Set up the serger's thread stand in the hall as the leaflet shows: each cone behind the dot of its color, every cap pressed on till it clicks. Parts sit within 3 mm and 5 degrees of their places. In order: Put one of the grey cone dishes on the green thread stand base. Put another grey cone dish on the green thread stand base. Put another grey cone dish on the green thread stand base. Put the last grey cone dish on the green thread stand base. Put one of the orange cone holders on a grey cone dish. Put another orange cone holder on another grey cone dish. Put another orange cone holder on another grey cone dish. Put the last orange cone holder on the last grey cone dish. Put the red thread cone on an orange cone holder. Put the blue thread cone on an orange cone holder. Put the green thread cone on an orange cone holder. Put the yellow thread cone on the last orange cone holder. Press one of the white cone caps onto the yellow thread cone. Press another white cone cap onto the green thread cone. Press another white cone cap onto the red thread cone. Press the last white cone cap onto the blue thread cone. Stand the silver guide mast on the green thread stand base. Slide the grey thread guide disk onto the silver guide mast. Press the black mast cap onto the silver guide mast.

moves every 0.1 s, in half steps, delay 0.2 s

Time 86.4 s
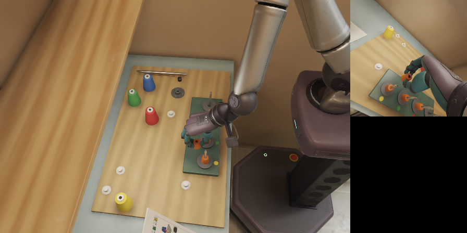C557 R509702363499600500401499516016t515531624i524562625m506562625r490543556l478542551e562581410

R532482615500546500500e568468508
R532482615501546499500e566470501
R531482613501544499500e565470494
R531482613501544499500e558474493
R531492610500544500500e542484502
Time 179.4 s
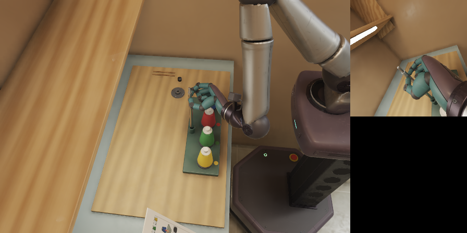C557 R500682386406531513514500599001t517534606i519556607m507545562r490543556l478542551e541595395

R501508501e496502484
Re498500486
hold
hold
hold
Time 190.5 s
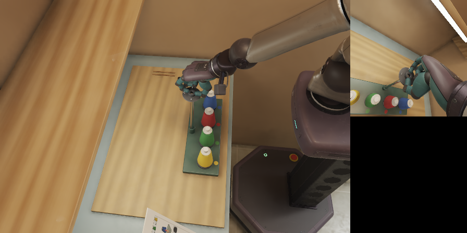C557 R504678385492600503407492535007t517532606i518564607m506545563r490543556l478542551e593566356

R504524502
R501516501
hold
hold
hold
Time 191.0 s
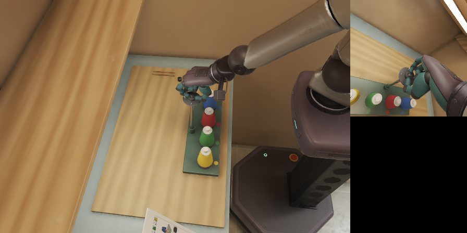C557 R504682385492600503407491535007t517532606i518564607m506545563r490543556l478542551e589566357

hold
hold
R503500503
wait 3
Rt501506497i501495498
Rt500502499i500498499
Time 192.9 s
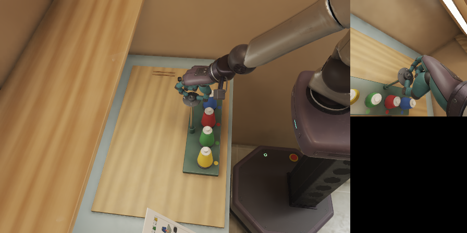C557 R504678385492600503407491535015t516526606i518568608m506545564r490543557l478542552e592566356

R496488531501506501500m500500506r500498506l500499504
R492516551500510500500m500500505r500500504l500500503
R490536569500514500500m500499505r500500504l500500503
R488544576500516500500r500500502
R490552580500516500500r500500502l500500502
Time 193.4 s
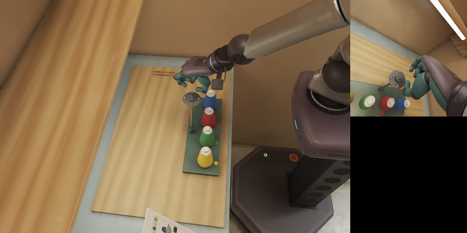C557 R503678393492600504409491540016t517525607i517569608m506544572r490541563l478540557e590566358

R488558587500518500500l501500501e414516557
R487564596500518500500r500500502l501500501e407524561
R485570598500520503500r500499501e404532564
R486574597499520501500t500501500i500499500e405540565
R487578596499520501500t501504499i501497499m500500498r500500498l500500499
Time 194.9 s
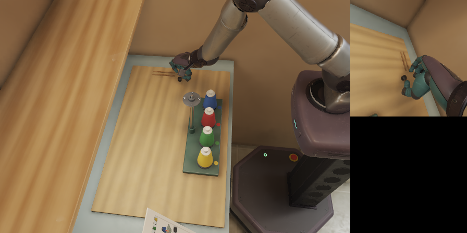C557 R493727450494600506432492572015t517526606i517568608m506544574r490540566l478539560e538599397

hold
R501500501
hold
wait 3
R501498499
hold
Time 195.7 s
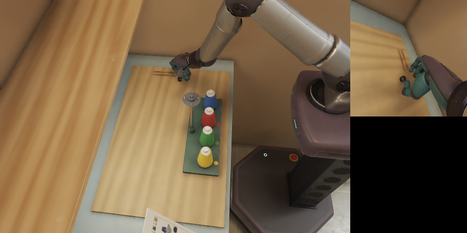C557 R493730452494600507433491574015t517526606i517568608m506544574r490540566l478539560e537601399

hold
R501498499
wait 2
R503512497
R503526497
R503536497
R503532500
R503520500
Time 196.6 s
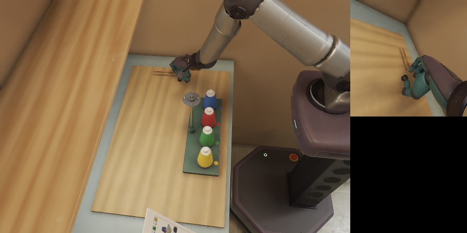C557 R493735452494600507433491574015t517526606i517568608m506544574r490540566l478539560e535604399

R503508500
hold
Rt501505500i501495500
hold
Ri500495500
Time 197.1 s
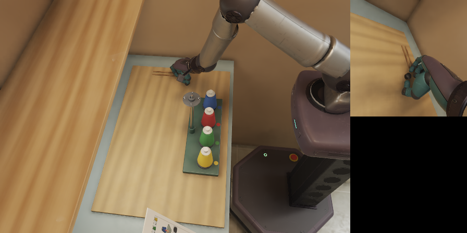C557 R493736452494600507433491574013t517527607i517567608m506544574r490540566l478539560e534607400

Rt500502500i500495500
Ri501495500
Rt500502500i501495500
Rt500501498i500497498r500500499
Rt501508495i501492495m500500497r500500497l501500498
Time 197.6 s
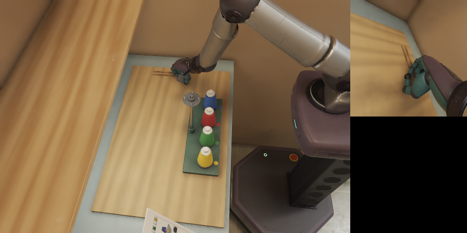C557 R493736452494600507433491574006t518531607i518560608m506544574r490540566l478539560e534607400

Rt502515492i503487491
Rt502515493i503487492m500500497r500500497l501500497
Rt502517492i502484491m500500497r500500497
Rm500500497r500500497l501500498
Rm500500497r500500497l500500498
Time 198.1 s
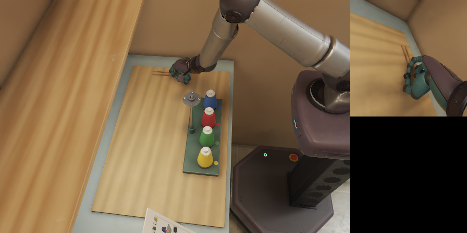C557 R493736452494600507433491574004t517532606i523559607m506544570r490540562l479539556e534607400

Ri503484491m500500497r500500497l500500498
hold
R503490500m500500497r500501497l500501498
R503478500
R503470500
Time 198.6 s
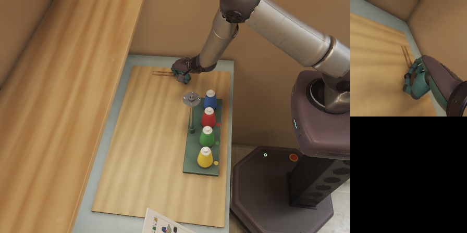C557 R493736452494600507433491574004t518533607i518560608m506544566r490540558l479540553e534606400

R501470499499500499500m500501498r499501499l500501499
R500480500
R500490500
Rr500502499l500501499
hold
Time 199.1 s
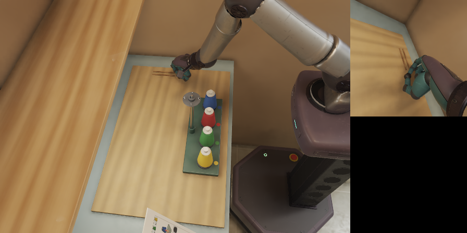C557 R493731452495600506433492574004t518533607i518560608m506545563r490542557l478541552e536602399

hold
R505478479500492500500
R509456456500484500500
R514432433501476501500
R515420419500470500500
R515412410499466501500
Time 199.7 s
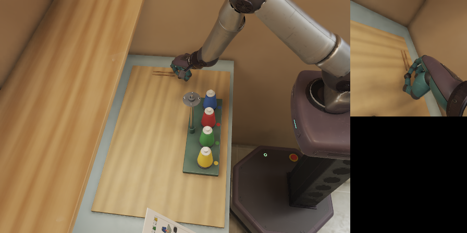C557 R494725446494600506427491568004t518533607i518560608m506545563r490543556l478542551e541595397

R515408407499464501500
R518408407500464500500
R518408407499464499500
R517410406499464499500
R515410407499464499500
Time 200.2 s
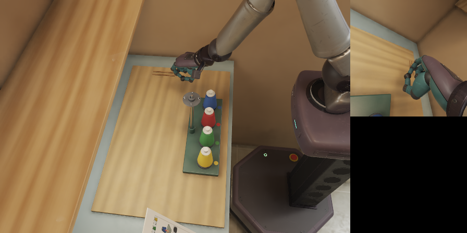C557 R497702423492600504410491543004t518533607i518560608m506545563r490543556l478542551e560577391

R517410406500464500500
R517410409500464500500
R516420417500468500500
R514430430499472499500
R511440435497476500500
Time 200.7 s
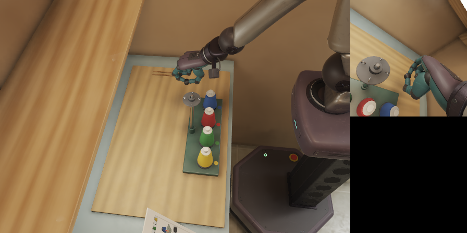C557 R500685404491600503402491520004t518533607i518560608m506545563r490543556l478542551e584565388

R511446435497476500500
R511454433500474500500
R510476440500476500500
R508498449497480500500
R506510468497488500500
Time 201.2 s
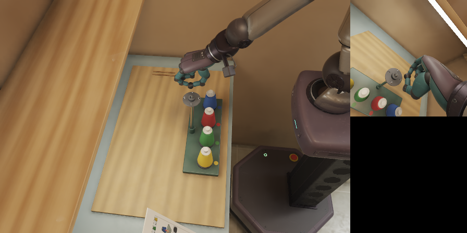C557 R503673389491600501400491501004t518533607i518560608m506545563r490543556l478542551e598563392

hold
hold
hold
hold
hold
R500508503
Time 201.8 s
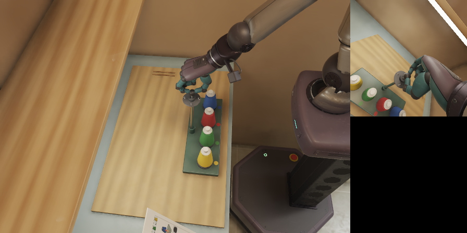C557 R503675385491600500400491496004t518533607i518560608m506545563r490543556l478542551e597563393

R500518503
R499524501
R501524501
R501524501
R504524502
R504520502
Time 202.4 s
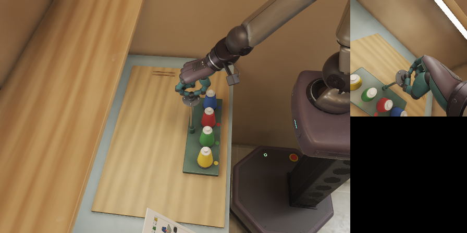C557 R503679385491600499400491496004t518533607i518560608m506545563r490543556l478542551e592564393

hold
hold
hold
hold
hold
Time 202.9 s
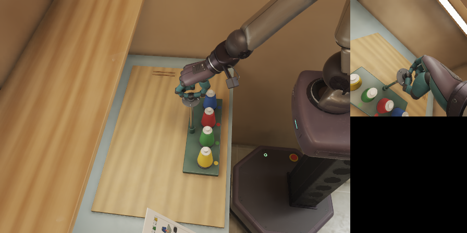C557 R503681385491600499401491496004t518533605i518560608m506545563r490543556l478542551e591564392

R506512503
R506514503
hold
R507514502
hold
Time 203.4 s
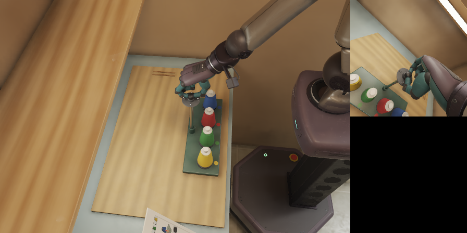C557 R503681385490600499401490496004t518533605i518560607m506545563r490543556l478542551e590564392

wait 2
R506508503
R507502505t501511495i503487494
R506500503t500504498i501495498
Rt499499500i499501500
Rt499497500i498503500
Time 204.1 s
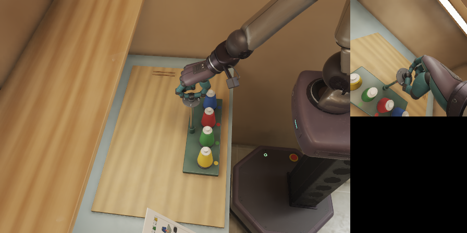C557 R503681386491600499400491496004t519533606i519560608m506545563r490543556l478542551e591564392

Rt500494500i499505500
Rt500493501i499507500m500499505r500498504l501498502
Rt499494501m500498507r500499503l500499503
Rt499498501m500499507r500498507l501498505
R501496501m500500506r500500504l500499503
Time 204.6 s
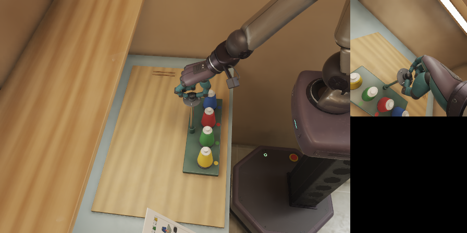C557 R503681385491600500400491496016t517525606i517568608m506543569r490542559l478541553e591564392

R501476501t500501500r500500504l501498503
R501456501i500499500m500501503r500500502l501499503
R507444502r500500502
R513446502m500500501r500500502
R515450502t500499500i500501500r500499501l500500501
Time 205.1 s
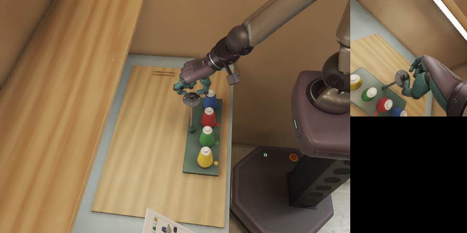C557 R504674386491600500400491496015t517526606i517568608m506544574r490541565l479539558e597563394

R523462501t498491501i498509500r500499501e551496496
R531476501
R540488502t499494500i499506500
R544492503
R545496505
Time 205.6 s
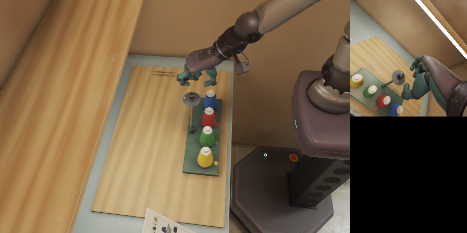C557 R509667386491600500400491496027t516517607i516576608m506543574r490540566l479539559e609562393

R544500503e547510527
R542502502e546516553
R542502502e548524576
R541502503e547532584
R538502503e545538584
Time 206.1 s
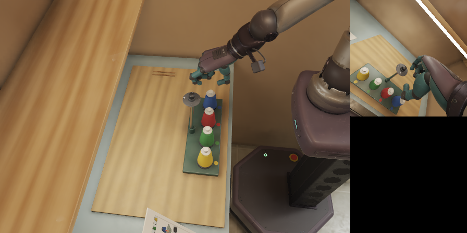C557 R518667386491600500400491496028t516517607i516577608m506543574r490540566l479539559e620565401

R549504503e555554601
R571504503e575588632
R583506505e585618645
R573506506e571620625
R552506504e546596585
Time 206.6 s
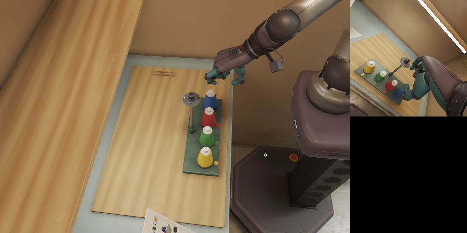C557 R531668386491600499400491496028t516517607i516577608m506543574r490540566l479539559e635581426

R528504501e521554543
hold
hold
hold
hold
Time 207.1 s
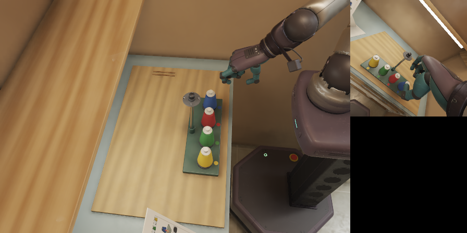C557 R538669387491600500400491496028t516517607i516577608m506543574r490540566l479539559e641593437

hold
R499500499
hold
hold
hold
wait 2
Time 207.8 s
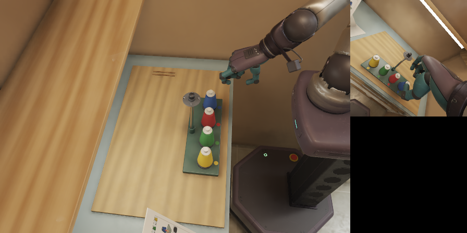C557 R538669387491600500400491496028t516517607i516577608m506543574r490540566l479539559e641593437

hold
hold
hold
hold
hold
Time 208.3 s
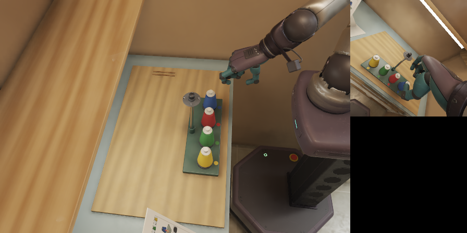C557 R538669387491600500400491496028t516517607i516577608m506543574r490540566l479539559e641593437

hold
hold
hold
hold
hold
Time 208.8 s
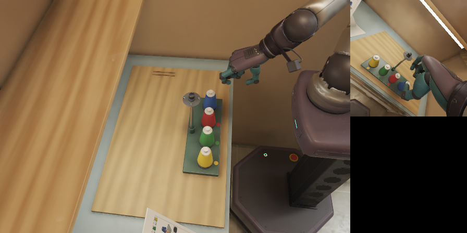C557 R538669387491600500400491496028t516517607i516577608m506543574r490540566l479539559e641593437

done
